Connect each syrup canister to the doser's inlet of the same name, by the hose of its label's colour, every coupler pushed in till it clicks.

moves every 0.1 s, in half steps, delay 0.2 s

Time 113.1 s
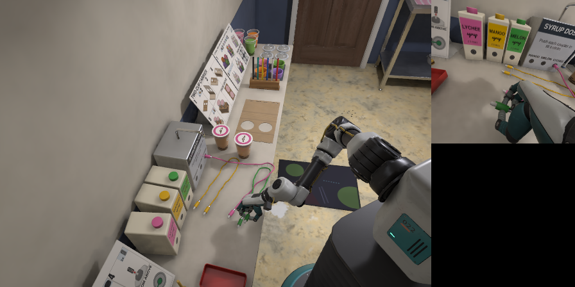C548 R502758383477591466417500556004t518533606i519558608m506545563r490543555l478542551e596690428

R448478535500538500500t502515492i502485491
R449486541501538502500t502514492i501486492
R451490544501538502500i502486492
R452492546501538502500t502516491i503484491
R452494546501538502500t502518489i504482489
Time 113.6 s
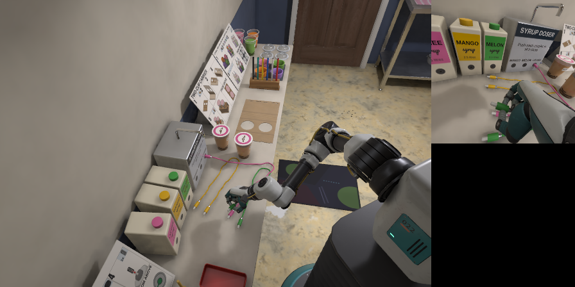C548 R486753394464591477445500583003t518534606i518558607m506545563r490543555l478542551e586695424

R453494548501538502500
R457496551500538500500t502516491i503484490
R464498556501536502500t502515492i503485491m500500499
R471502561501536502500t502516491i503484490
R479506566501538502500t502514492i503486492
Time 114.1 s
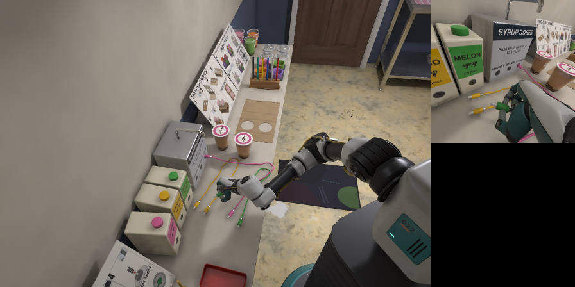C548 R475752409458590490477500597003t518534606i518558607m506545563r490543555l478542551e576701418

R481508570501538502500t502513493
R483510570500538500500t502510495i502489494
R484510572500536500500t502512493i503487493
R484514577501534502500t502514492i503486491
R486518580501532502500t501516491i502484490
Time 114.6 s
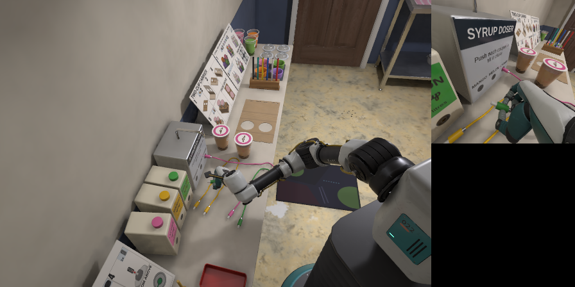C548 R470755427456590503508500600003t518534606i520558608m506545562r490543555l478542551e567703414

R487524577501526502500t501518490i504482489
R486528567501520502500
R484528545500514500500
R481522524502506499500
R484512509503502501500
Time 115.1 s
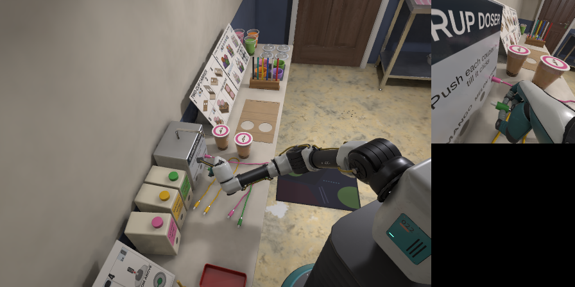C548 R466762448457589514532501595003t518534606i518558608m506545562r490543555l478542551e556704407

R491504500
Rt502516491i504484490
Rt501512494i502488493
Rt501507496i502492496
hold
